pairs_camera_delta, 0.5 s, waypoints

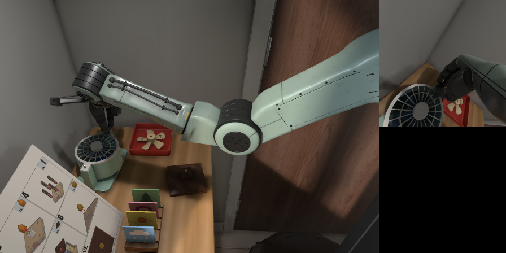R -258 -3 868, -2 76 65, -12 -64 76, 14, tips 19 38 149, 31 71 151, 8 70 150, -13 50 71. Base. Camera 1426, 0 -76 -65

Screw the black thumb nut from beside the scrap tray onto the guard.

position x=-1 y=+0 z=+0 rotation rx=+0.0 ry=+2.0 rz=+1.0 grip=+3 thumb thumb_x=+0 thumb_y=-2 thumb_z=+0 index index_x=+0 index_y=+2 index_z=+0 middle middle_x=+0 middle_y=+2 middle_z=+0 ring ring_x=+0 ring_y=+0 ring_z=+0 | base forward=+0 left=+0 turn_left=+0.0
